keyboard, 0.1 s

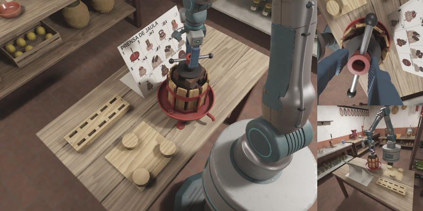R 122 702 710, 0 100 0, -17 0 99, 48. Base. Camera 1029, 0 83 55, 100 1 0

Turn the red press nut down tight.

> r3 w1
